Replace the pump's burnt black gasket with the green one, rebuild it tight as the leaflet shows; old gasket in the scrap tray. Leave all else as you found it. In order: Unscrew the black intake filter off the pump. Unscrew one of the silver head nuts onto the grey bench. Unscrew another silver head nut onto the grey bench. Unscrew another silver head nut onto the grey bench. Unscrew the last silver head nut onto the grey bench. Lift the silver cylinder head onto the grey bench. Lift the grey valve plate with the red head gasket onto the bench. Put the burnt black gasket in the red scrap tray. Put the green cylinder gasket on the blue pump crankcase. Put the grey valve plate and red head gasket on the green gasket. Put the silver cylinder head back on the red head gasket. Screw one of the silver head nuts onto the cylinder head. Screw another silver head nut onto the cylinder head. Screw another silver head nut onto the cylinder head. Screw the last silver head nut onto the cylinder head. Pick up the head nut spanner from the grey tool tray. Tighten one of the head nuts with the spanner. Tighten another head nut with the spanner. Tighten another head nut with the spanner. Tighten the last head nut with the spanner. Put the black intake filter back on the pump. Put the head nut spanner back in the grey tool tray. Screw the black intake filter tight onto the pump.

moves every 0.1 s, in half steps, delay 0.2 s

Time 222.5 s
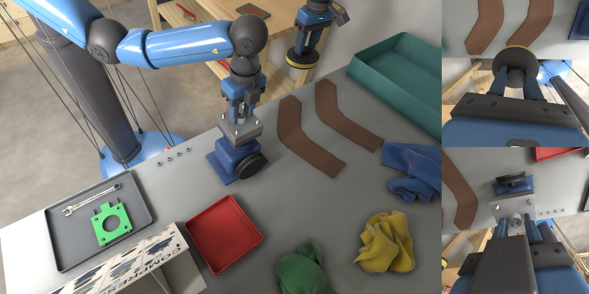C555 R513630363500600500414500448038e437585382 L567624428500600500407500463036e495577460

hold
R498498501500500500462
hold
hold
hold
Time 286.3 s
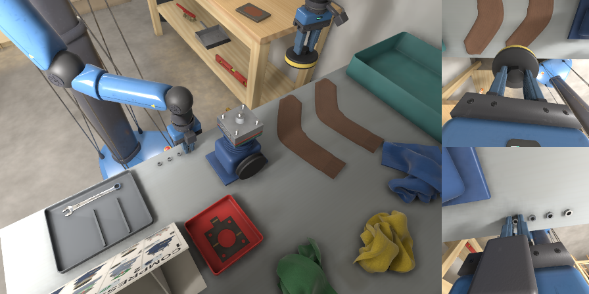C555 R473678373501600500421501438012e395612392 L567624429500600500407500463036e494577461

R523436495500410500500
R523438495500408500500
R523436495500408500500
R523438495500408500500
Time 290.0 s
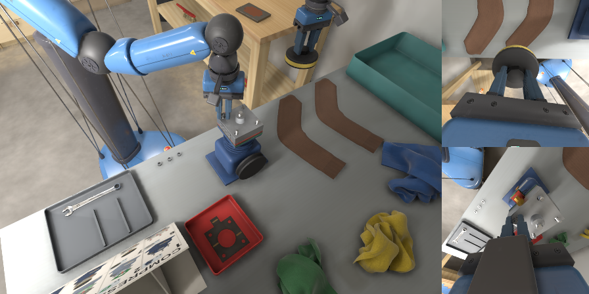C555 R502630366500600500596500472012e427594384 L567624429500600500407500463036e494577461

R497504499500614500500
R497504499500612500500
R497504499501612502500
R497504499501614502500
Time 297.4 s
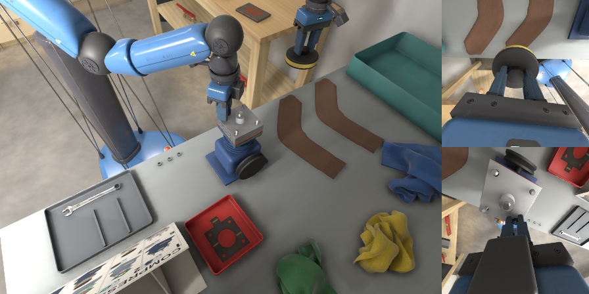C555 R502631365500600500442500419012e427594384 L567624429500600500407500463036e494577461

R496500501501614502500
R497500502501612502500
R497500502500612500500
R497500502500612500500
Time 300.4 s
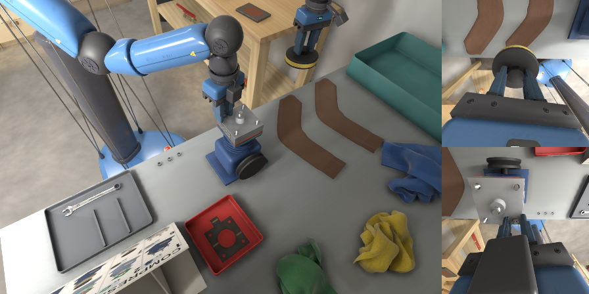C555 R502631366500600500443500418023e427594384 L567624429500600500407500463036e494577461

R500500500500384500500
R498500501500384500500
R498500501500384500500
R500498500500384500500
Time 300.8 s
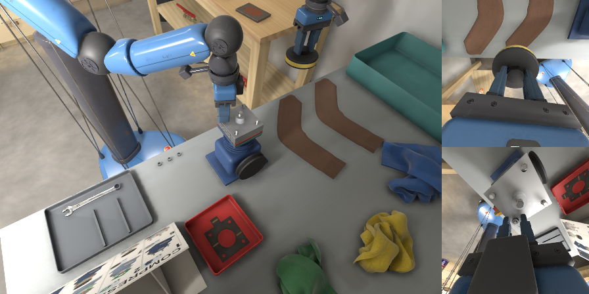C555 R502631366500600500530500404023e427594384 L567624429500600500407500463036e494577461

R500498500500384500500
R500498500500384500500
R498500501500384500500
R498500501499384498500
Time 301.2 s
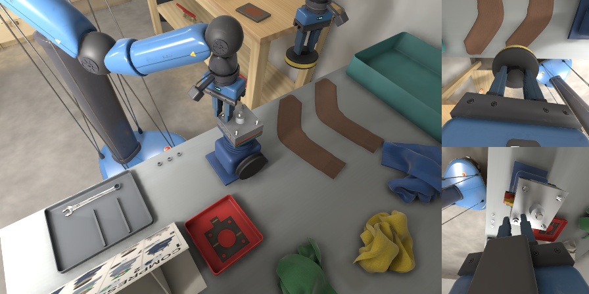C555 R502631366500600501593500463023e427594384 L567624429500600500407500463036e494577461

R500498500499384498500
R500498500500384500500
R498500501500392500500
R498500501500408500500
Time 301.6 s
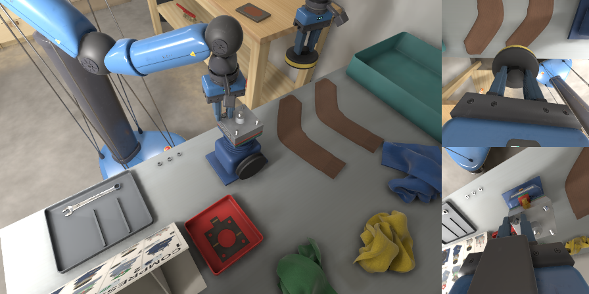C555 R502631366500600500587500550023e427594384 L567624429500600500407500463036e494577461

R500500500500438500477
R499498498500472500500
hold
hold
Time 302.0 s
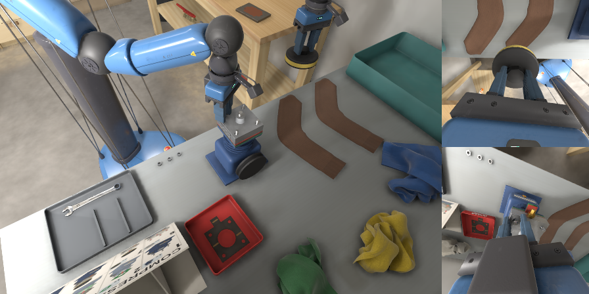C555 R502631366500600500544500590023e427594384 L567624429500600500407500463036e494577461

R498500501
hold
hold
hold
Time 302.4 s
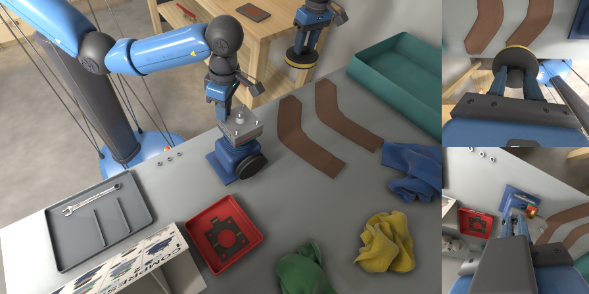C555 R502631366500600500544500590012e427594384 L567624429500600500407500463036e494577461

R499500498500526500500
R499500498500572500500
R499500498500604500500
R499500498500612500500
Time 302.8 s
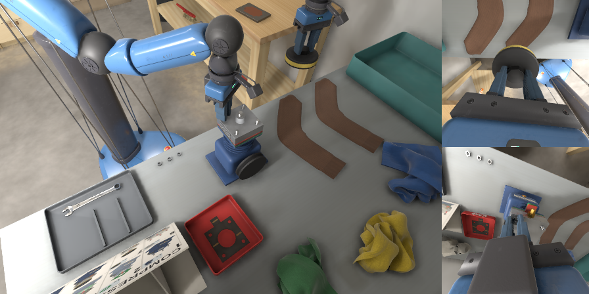C555 R502631366500600500565500576012e427594384 L567624429500600500407500463036e494577461

R497500499500612500500
R497500499500614500500
R497500499499614503500
R497500499499612503500
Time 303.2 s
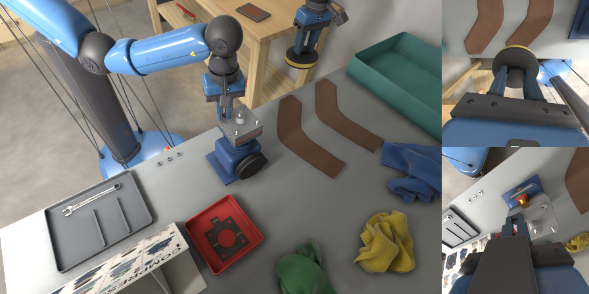C555 R502631366501600500600499499012e427594384 L567624429500600500407500463036e494577461

R497500499500612500500
R497500499500612500500
R497500499500614500500
R497500499500614500500
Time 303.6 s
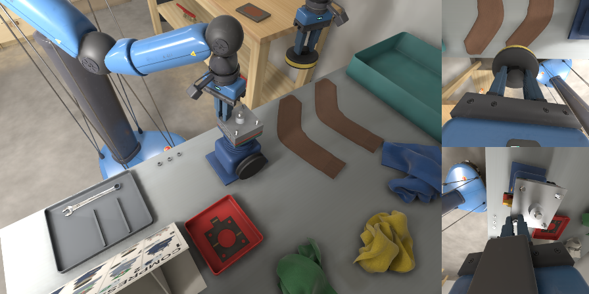C555 R502631366500600500564500423012e427594384 L567624429500600500407500463036e494577461

R497500499501612502500
R497500499501612502500
R496500501500614500500
R496500501500614500500
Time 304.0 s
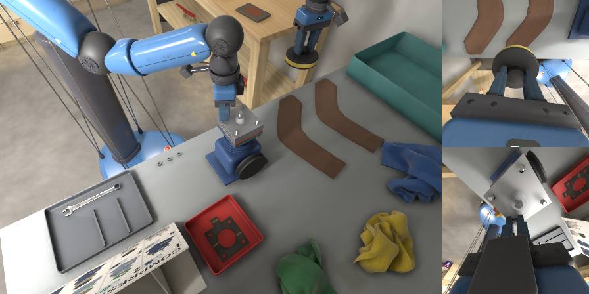C555 R502631366500600500482500402012e427594384 L567624429500600500407500463036e494577461

R496500501501612502500
R496500501501612502500
R496500501500614500500
R496500501500614500500
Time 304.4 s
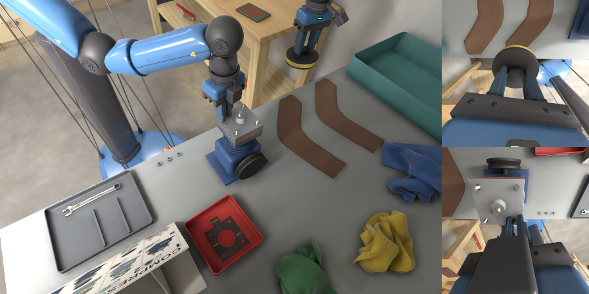C555 R502631365500600500413500451012e427594384 L567624429500600500407500463036e494577461

R497500502501612502500
R498500501501612502500
R498500501500614500500
R498500501500614500500
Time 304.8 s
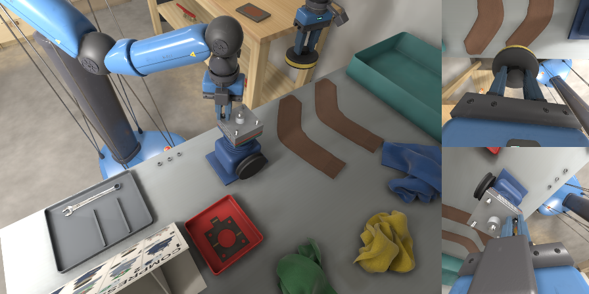C555 R502631365500600500406500535012e427594384 L567624429500600500407500463036e494577461

R498500501500586500500
R498500501500540500500
hold
hold
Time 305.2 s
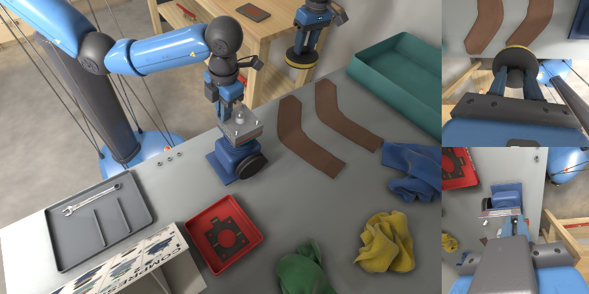C555 R502631366500600500444500583012e427594384 L567624429500600500407500463036e494577461

R498500501500500500511
hold
hold
hold
R500498500500492500500
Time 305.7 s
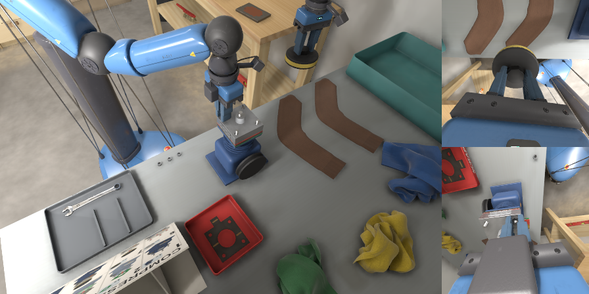C555 R502631366500600500444500583023e427594384 L567624429500600500407500463036e494577461

R500498500500450500500
R499500498500406500500
R499500498500388500500
R498498501500384500500
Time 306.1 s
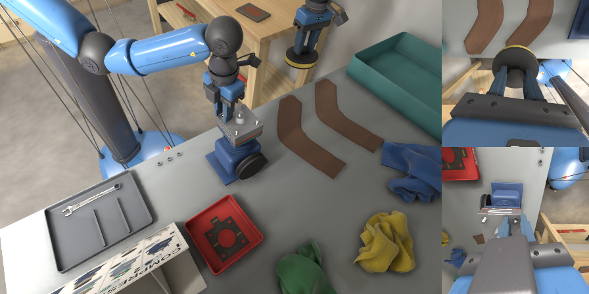C555 R502631366500600500417500556023e427594384 L567624429500600500407500463036e494577461

R498498501500382500500
R500500500500384500500
R500500500500384500500
R500498500500384500500
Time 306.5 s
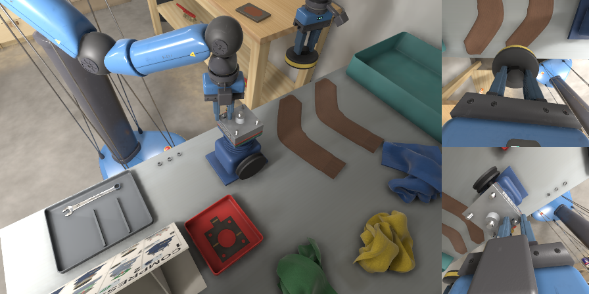C555 R502631366500600500404500471023e427594384 L567624429500600500407500463036e494577461

R498498501500384500500
R498500501500384500500
R498500501500384500500
R500498500500384500500
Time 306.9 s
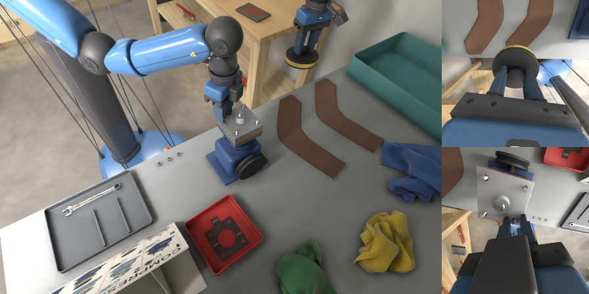C555 R502631366500600500463500407023e427594384 L567624429500600500407500463036e494577461

R500498500500382500500
R500500500500384500500
R498500501500384500500
R498498501500384500500
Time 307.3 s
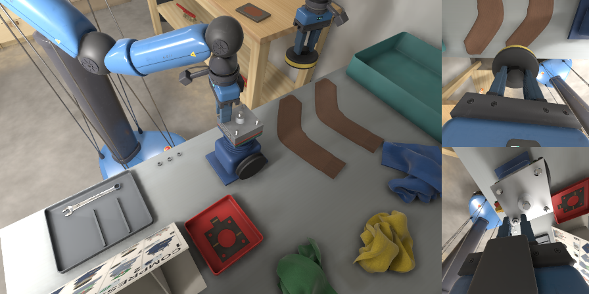C555 R502631366500600500550500413023e427594384 L567624429500600500407500463036e494577461

R500498500500384500500
R500500500500384500500
R498500501500384500500
R498498501500384500500
